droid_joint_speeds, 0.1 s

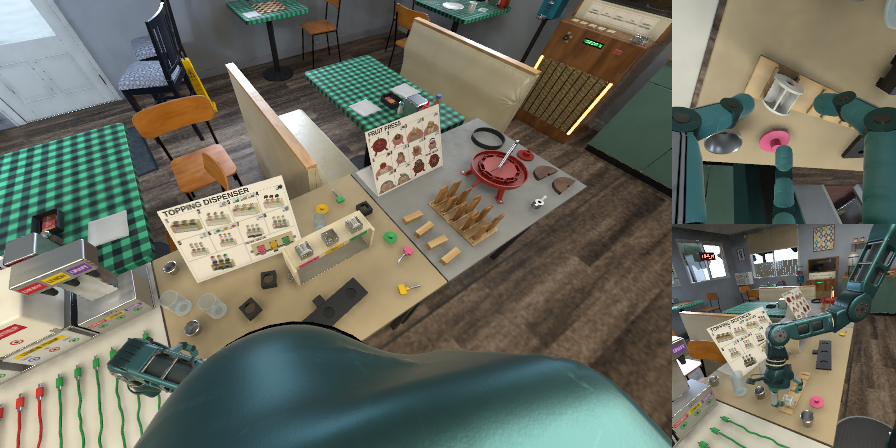R joints -50 20 69 16 -74 132, 343 313 86, 3 -31 -95, 10 -94 32, 62, tips 0 -39 153, 34 20 152, -34 19 152. Torso joints 839. Base. Head -25 55. Camera 95 -30 923, 52 -24 -82, -42 -91 0

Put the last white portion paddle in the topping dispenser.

[0.00, 0.06, -0.19, 0.03, 0.07, -0.06, 0.58, 0.000, 0.000, 0.000, 0.000, 0.000, 0.000, 0.000, 0.000, 0.000, 0.000, 0.000, 0.000, 0.00, 0.00, 0.00]
